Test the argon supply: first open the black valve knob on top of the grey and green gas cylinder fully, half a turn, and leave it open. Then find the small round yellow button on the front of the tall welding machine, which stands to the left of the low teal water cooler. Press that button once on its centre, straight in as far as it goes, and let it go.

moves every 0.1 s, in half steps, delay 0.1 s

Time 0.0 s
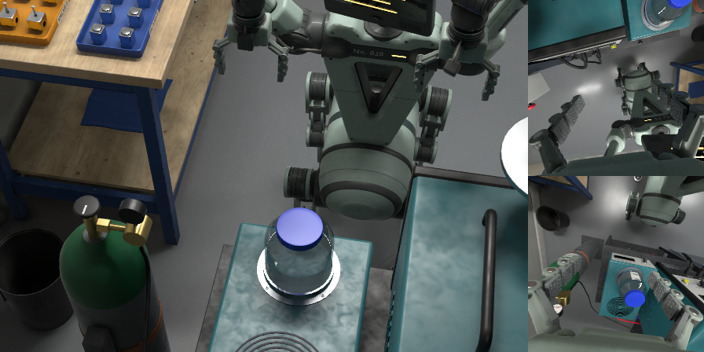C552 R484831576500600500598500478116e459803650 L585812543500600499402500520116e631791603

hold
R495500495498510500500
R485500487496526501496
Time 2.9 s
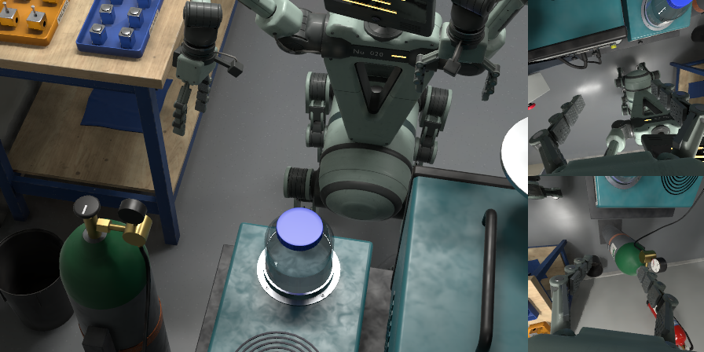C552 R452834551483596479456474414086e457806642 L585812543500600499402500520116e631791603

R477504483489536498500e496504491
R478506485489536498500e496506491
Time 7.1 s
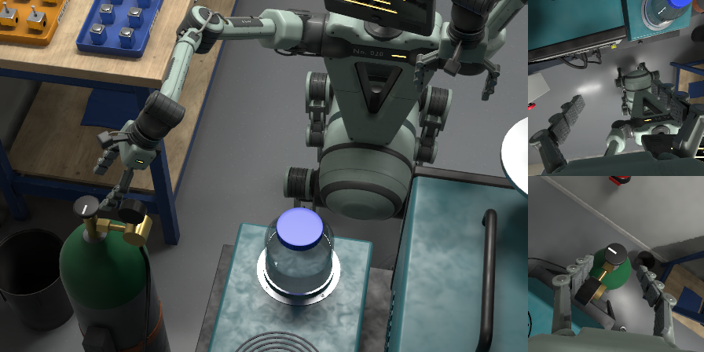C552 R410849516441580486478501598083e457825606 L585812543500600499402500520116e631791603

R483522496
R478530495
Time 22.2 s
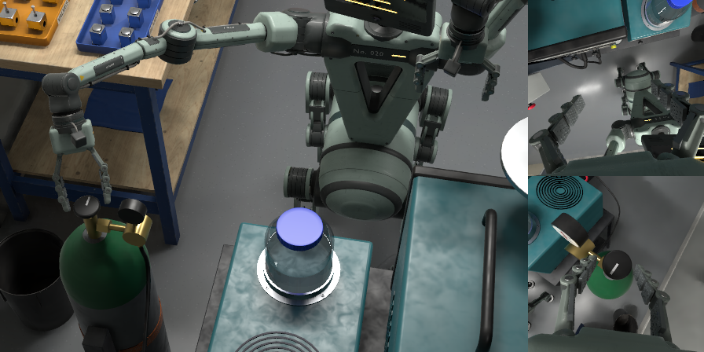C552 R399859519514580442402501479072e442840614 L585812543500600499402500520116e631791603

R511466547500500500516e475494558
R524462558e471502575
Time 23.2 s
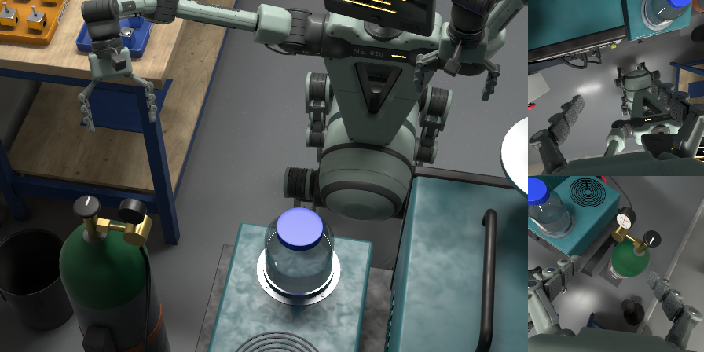C552 R418842553513580441402500479116e429845651 L585812543500600499402500520116e631791603

hold
hold
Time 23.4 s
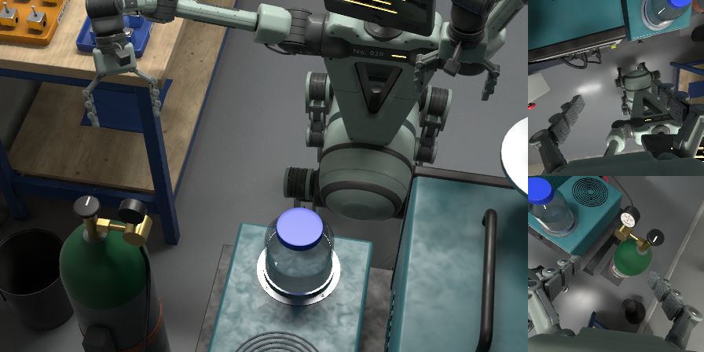C552 R420842555513580441402500479116e429846653 L585812543500600499402500520116e631791603

hold
R500500500
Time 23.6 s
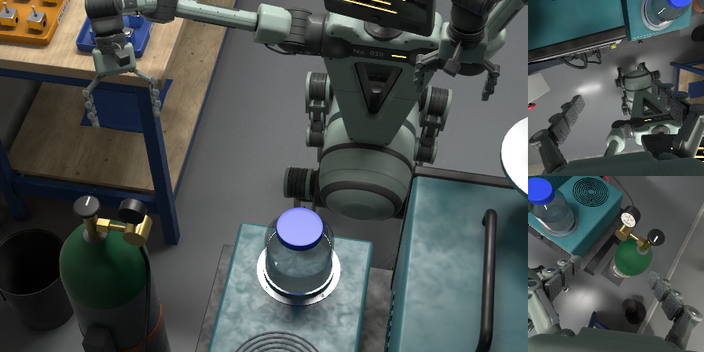C552 R420842555514580442402501479116e429846653 L585812543500600499402500520116e631791603

L500502500
R500498500e501502498 L500508500e500506500
Re503504495 L500512500e500514500
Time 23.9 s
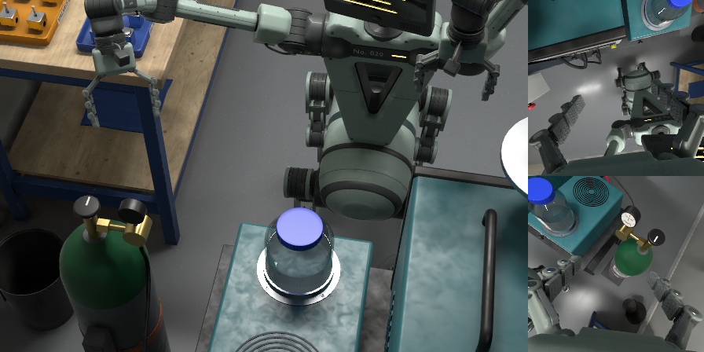C552 R420842555514580442402501479116e429846653 L585812543500600499402500520116e631791603

Re504506493 L500516500e498518500
Re504508493 L500522500e498522500
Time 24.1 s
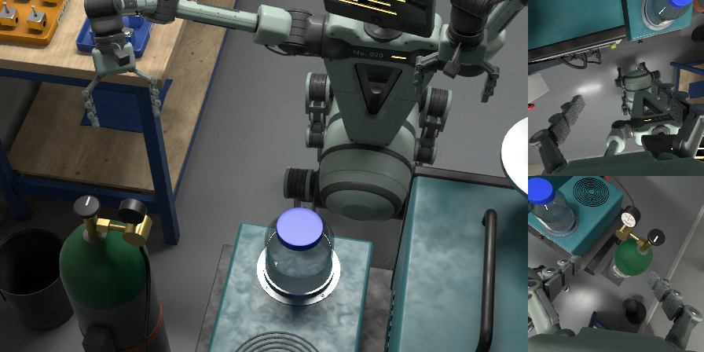C552 R420842555514580442402501478116e429847652 L585814543500600499402500520116e631793603

Re506510490 L500526500e500526500
Re508510490 L500530500e500530500
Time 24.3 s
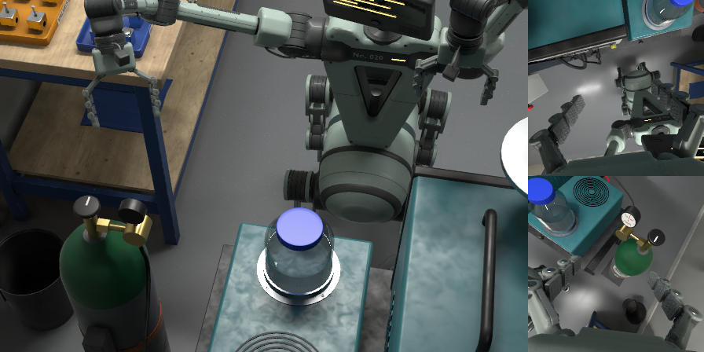C552 R420842555514580442402501478116e430847651 L585816543500600499402500520116e631795603

Re509510487 L500532500e500534500
Re511510487 L500536500e500538500
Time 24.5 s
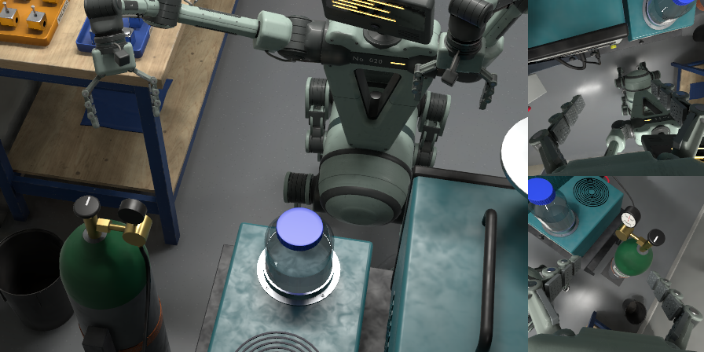C552 R420842555514580442402501478116e430848650 L585820543500600499402500520116e631798603

Re513510485 L500538500e500540500
Re515512484 L500540500e500540500
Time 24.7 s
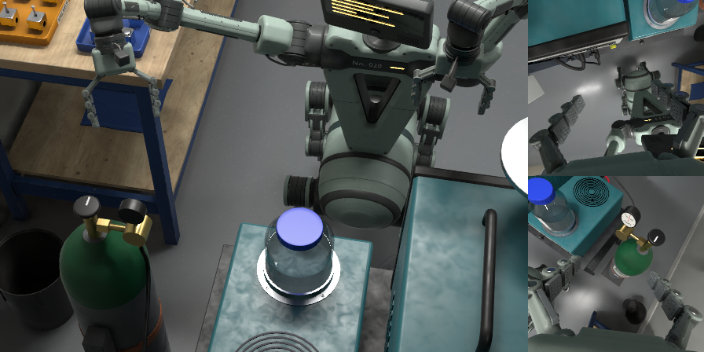C552 R419842555514580442402501478116e432850648 L585824543500600499402500520116e631802603

Re515512484 L500540500e500540500
Re517510484 L500542500e502540500
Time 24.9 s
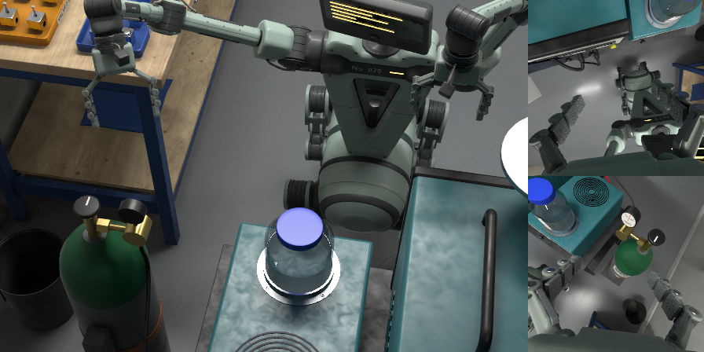C552 R419842555514580442402501478116e433851646 L585828543500600499402500520116e631807603

Re518510481 L500542500e502540500
Re520510481 L502542500e502540500
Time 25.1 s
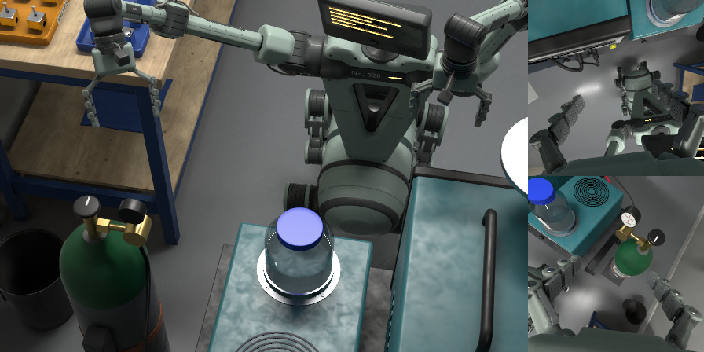C552 R420842555514580442402501478116e435852645 L585833543500600499402500520116e631811603

Re522510480 L500540500e500540500
Re523508478 L500538500e498540500
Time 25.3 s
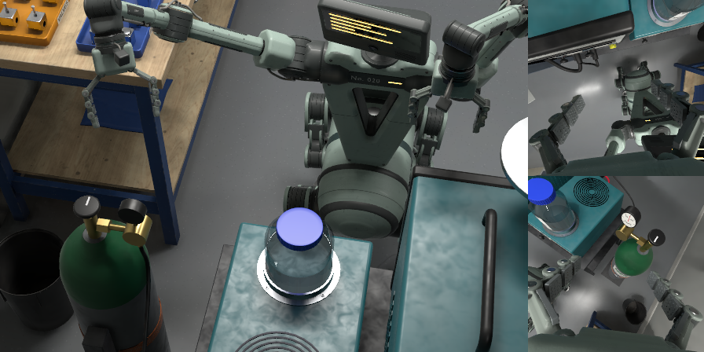C552 R420842555514580442402501478116e437853642 L585838543500600499402500520116e632816603

Re525508477 L500536500e498540500
Re529506474 L500534500e496540499
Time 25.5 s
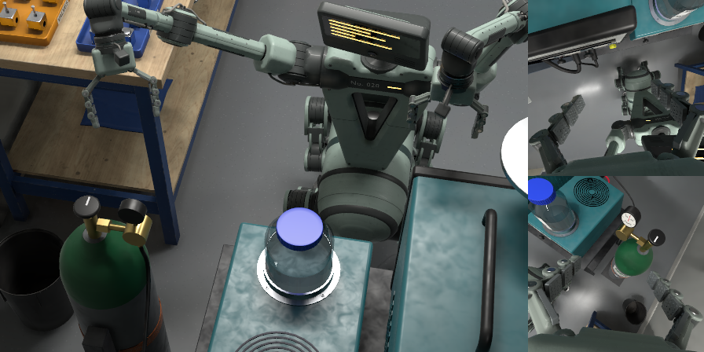C552 R420841555514580442402501478116e440854640 L585842543500600499402500520116e632820603

Re529506474 L500530500e497536497
Re525504477 L500528500e500530500
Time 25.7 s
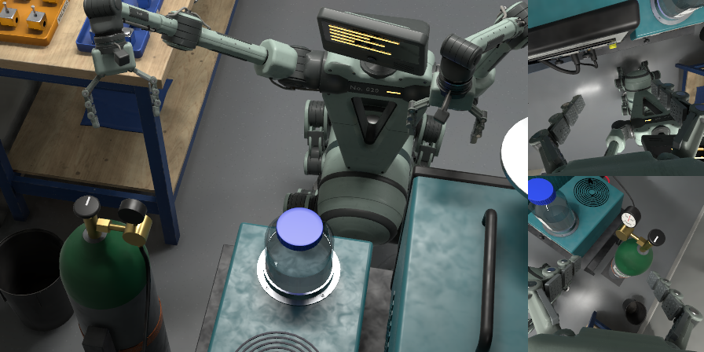C552 R420841555514580442402501478116e444854637 L585846543500600499402500520116e631825603

R500502498e522502482 L500522500e498522500
Re519502485 L500518500e498518500
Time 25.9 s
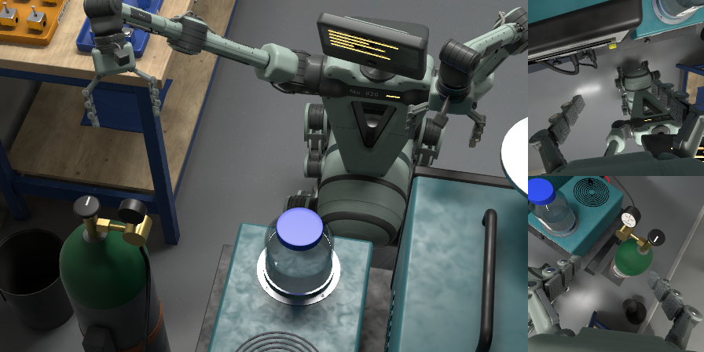C552 R420841555514580442402501478116e447855634 L585849543500600499402500520116e631828603

Re514502488 L500514500e500512500
L500510500e498512500
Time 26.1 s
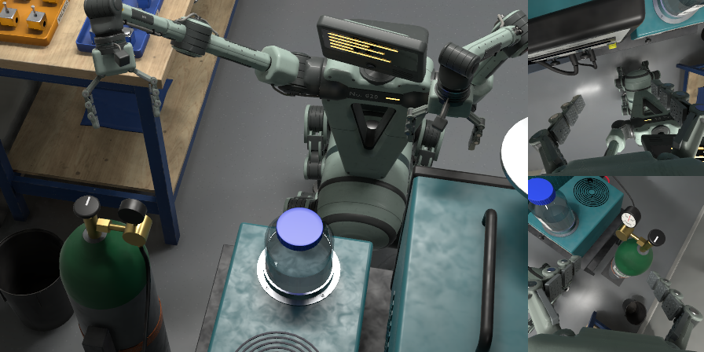C552 R420842555514580442402501478116e449855632 L585851543500600499402500520116e631830603

hold
L500500500
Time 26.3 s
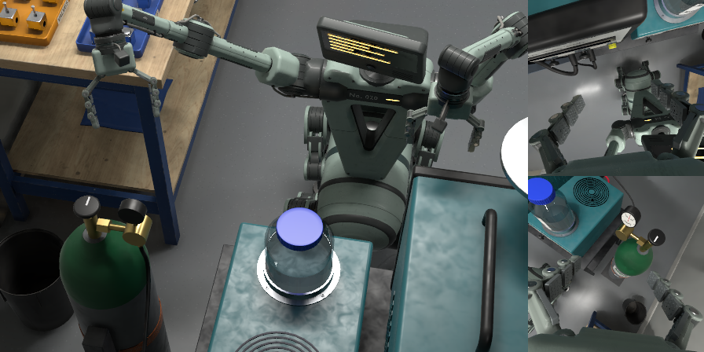C552 R420842555514580442402501478116e451855631 L585852543500600499402500520116e631831603

hold
hold
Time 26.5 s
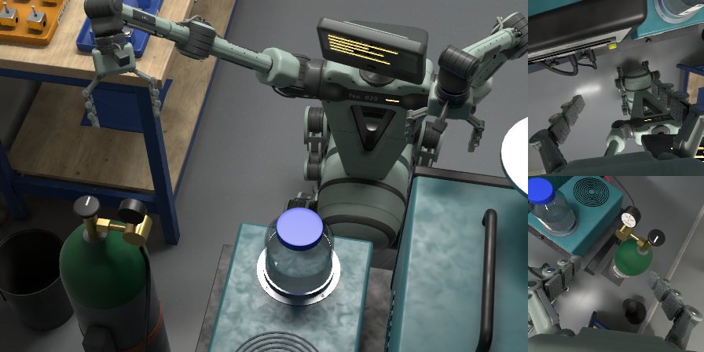C552 R420842554514580442402501478116e451855630 L585852543500600499402500520116e631831603

L500508500494484501487e519502502
L500516500490470502475e535506502
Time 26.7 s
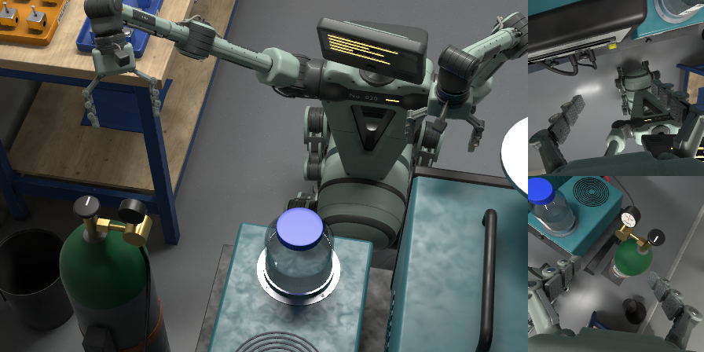C552 R420842554514580442402501478116e451855630 L585852543500600499402500520116e631831603

L500518498489466505500e541508498
L498516499489466507463e540510496
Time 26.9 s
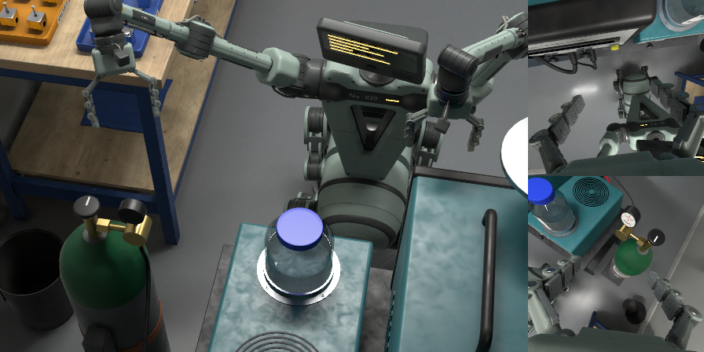C552 R420842555514580442402501478116e451855630 L586854543500600495400500508115e635832604

L498516499489466507500e538514495
L500516498489466507470e537516493
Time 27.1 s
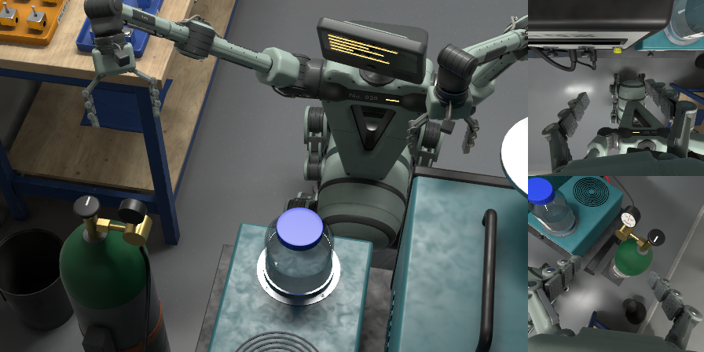C552 R419842554514580442402501478116e451855631 L585856543498600491400498495096e639833603

L500518498489466507500e537516491
L500518498490466509485e536516489
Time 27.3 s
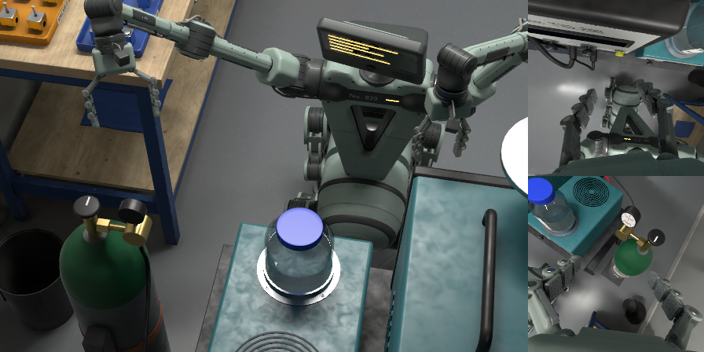C552 R420842554514580442402501478116e451855630 L585857543498599486402495481068e643834603

L500518498490466509500e534518488
L500518498490466511480e534520486
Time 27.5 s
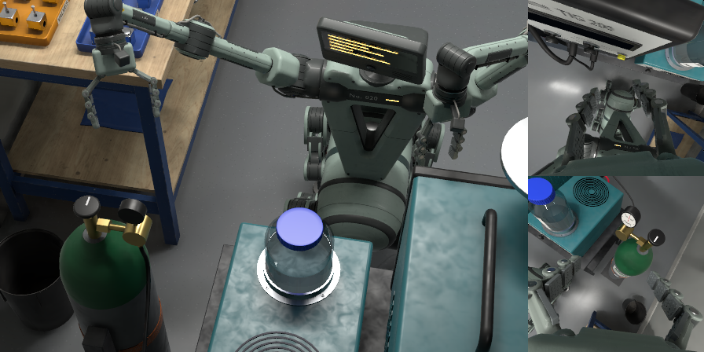C552 R420842554514580442402501478116e451855630 L585860542497598481405491469060e647836602

L500518500490466511500e533522484
L500518500491466513480e529522485
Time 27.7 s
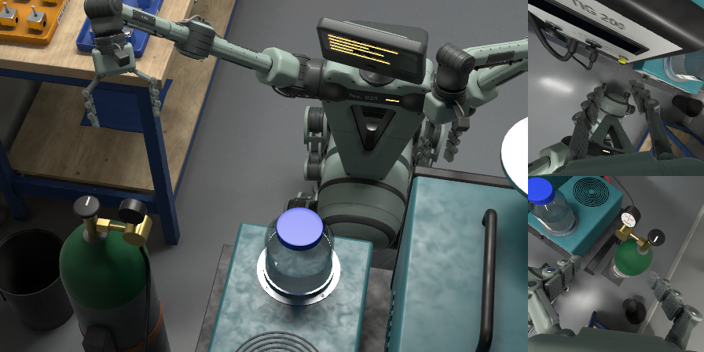C552 R419842554514580442402501478116e451855631 L585862542496597477411486457048e651838600

L498518499491466513500e525518492
L500518498491466513480e522518490
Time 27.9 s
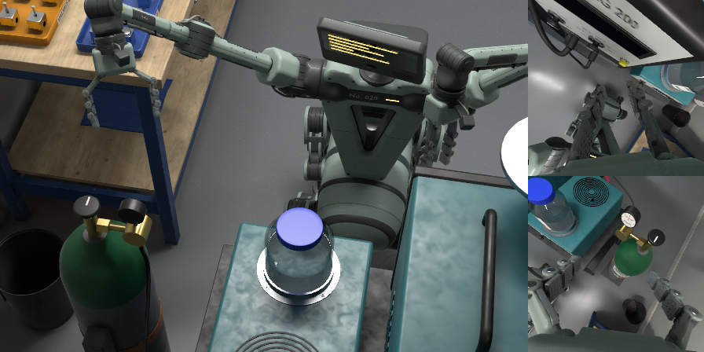C552 R419842554514580442402501478116e451855631 L586864543495596472418480446035e654841599

L500518498493468514500e522516490
L500518498491468515484e522518490
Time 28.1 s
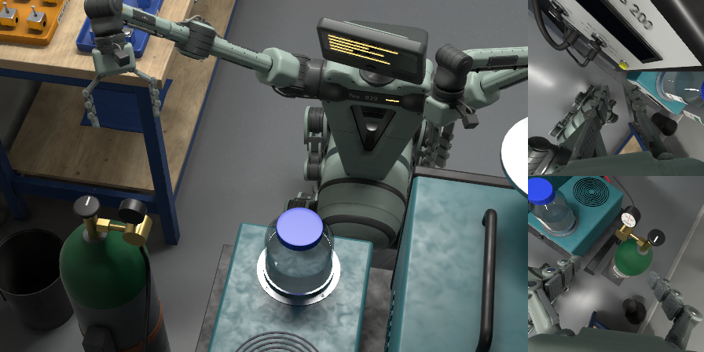C552 R419842555514580442402501478116e451855630 L585866543495594468427474437022e657843598

L500516498491468515500e522518490
L500516498492468516490e520520489
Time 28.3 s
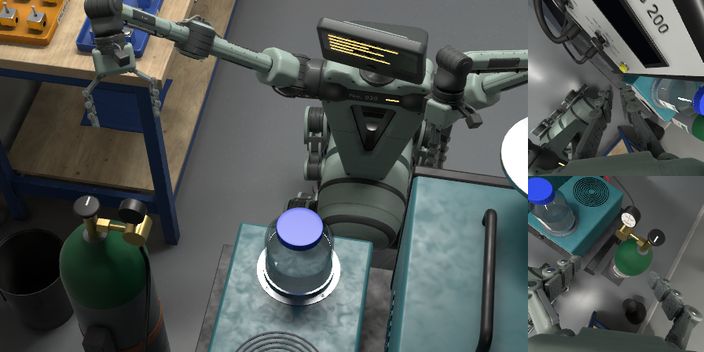C552 R420842554514580442402501478116e451855630 L585868542494593464437468429010e660845597

L500516498492468516500e520520489
L500516498492470518500e518520487
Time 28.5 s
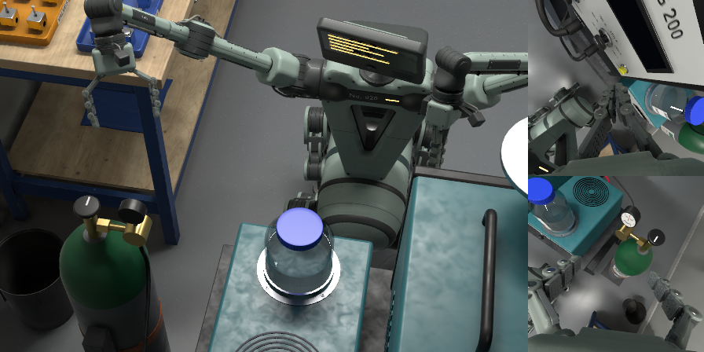C552 R419842555514580442402501478116e451855630 L585870542493591460449462423000e662847596

L498516499492470518500e517516496
L500516500492468518500e515516494
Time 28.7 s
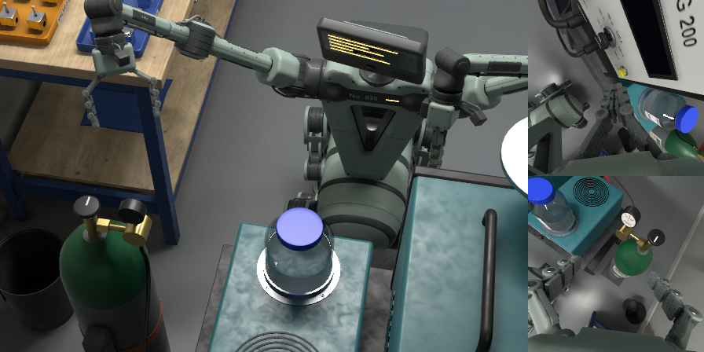C552 R420842554514580442402501478116e451855630 L585871542492589455461456419000e664849594

L500516500493470520500e516518490
L498518499493470520500e515516494
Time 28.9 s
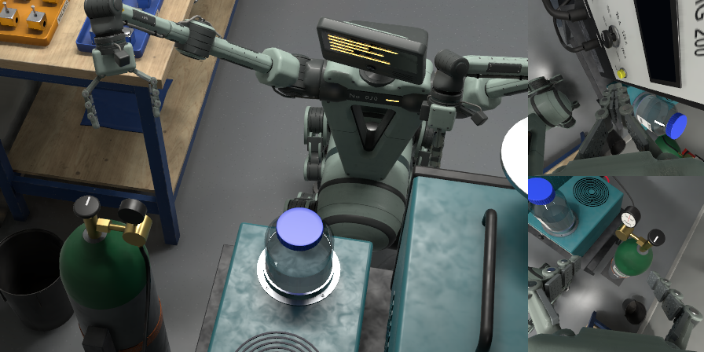C552 R419842554514580442402501478116e451855630 L585873542491587451474451417000e666851594

L498518499493470520500e512518491
L498516499493472520500e514518490
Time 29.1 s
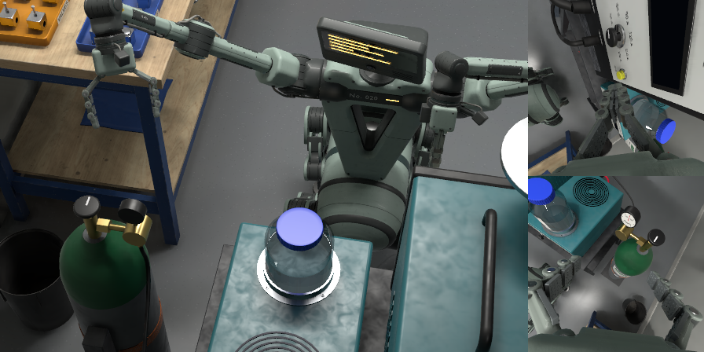C552 R420842554514580442402501478116e451855630 L585875542490585448488447416000e668853593

L500516498493472522500
L500518500494472524500e514516497
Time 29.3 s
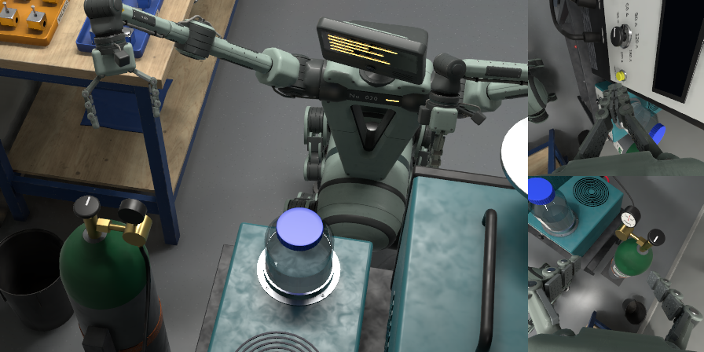C552 R420842554514580442402501478116e451855630 L585877542490582444502444417000e669855592

L500516500494472524500e514522488
L500516498494474524500
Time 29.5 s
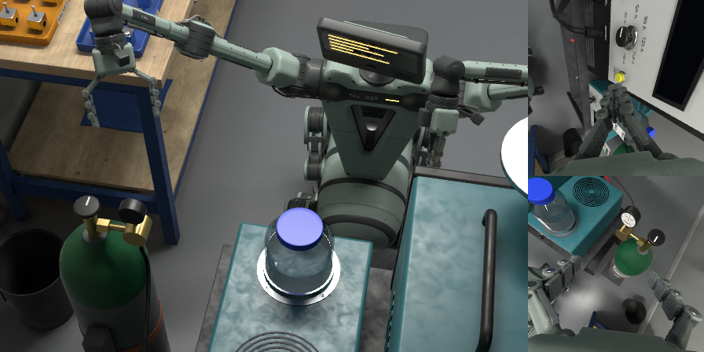C552 R419842555514580442402501478116e451855631 L584879542489579440516442420000e671856592

L500516498494474524500
L500516498494474524500
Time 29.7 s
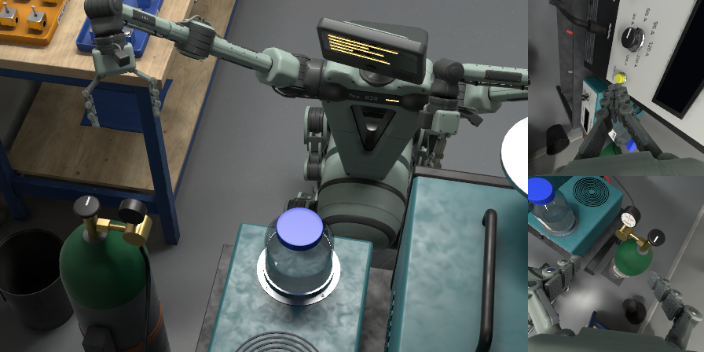C552 R420842554514580442402501478116e451855631 L584881542488577437530442424000e672858591

L500516498494474526500
L500516498494476526500
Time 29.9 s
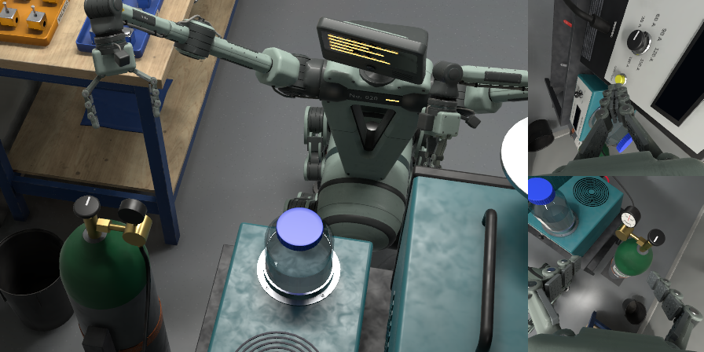C552 R420842554514580442402501478116e451855631 L584883542487574434543444429000e673859592

L500518498494476526500
L500518498495476528500
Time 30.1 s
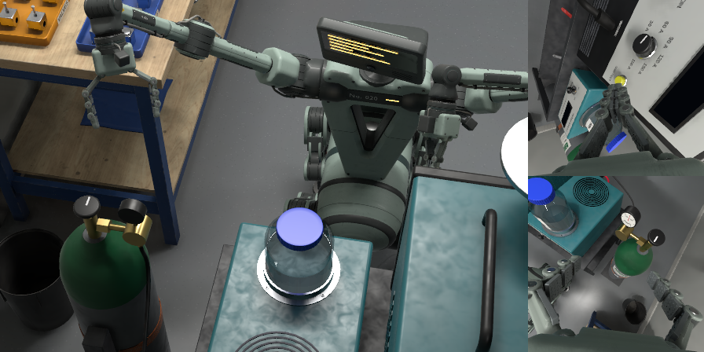C552 R420842554514580442402501478116e451855631 L584885542486570430555447436000e675860592

L498518499495478528500
L500516498495478528500
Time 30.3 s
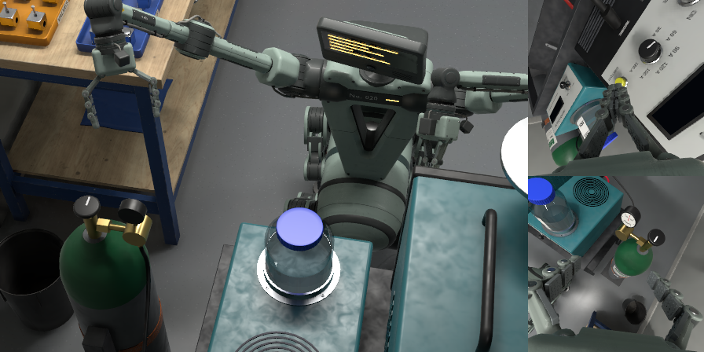C552 R419842554514580442402501478116e451855631 L584887541486567427566452443000e676861592

L500516500495478528500e508504506
L500516500495478530500e508504506
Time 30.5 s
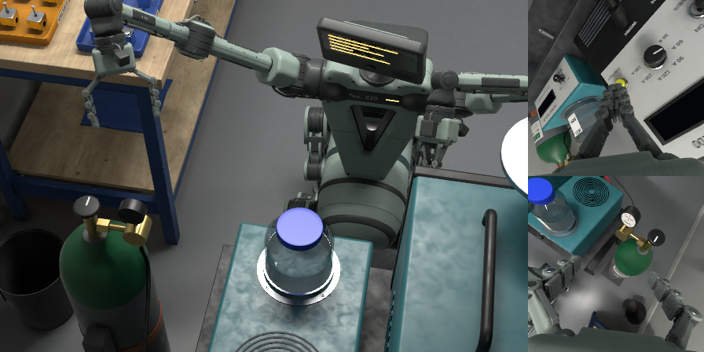C552 R419842554514580442402501478116e451855631 L583889541485564424576459450000e677862592

L500516500495480530500e507506502
L500518498495480530500
